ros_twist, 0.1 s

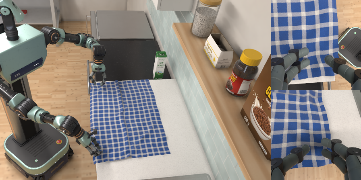R 781 -82 956, 54 31 -78, 68 -70 19, 21, tips 0 -20 145, 12 17 147, -12 18 147. L 419 321 956, 18 -21 -96, -79 -61 -1, 28, tips 0 25 142, 12 -21 148, -12 -19 148. Camera 1348 -701 2194, -38 62 -68, 80 59 9

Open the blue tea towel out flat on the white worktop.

right_twist: {linear: {x: 0.001, y: -0.003, z: -0.008}, angular: {x: 0.08, y: 0.07, z: 0.05}}
right_gripper: {position: 0.028}
right_thumb: {thumb_x: 0.000, thumb_y: 0.000, thumb_z: 0.000}
right_index: {index_x: 0.000, index_y: 0.009, index_z: 0.001}
right_middle: {middle_x: 0.000, middle_y: 0.009, middle_z: 0.001}
left_twist: {linear: {x: -0.003, y: 0.002, z: -0.010}, angular: {x: -0.07, y: 0.01, z: -1.09}}
left_gripper: {position: 0.052}
left_thumb: {thumb_x: 0.000, thumb_y: 0.000, thumb_z: 0.000}
left_index: {index_x: 0.000, index_y: 0.000, index_z: 0.000}
left_middle: {middle_x: 0.000, middle_y: 0.000, middle_z: 0.000}
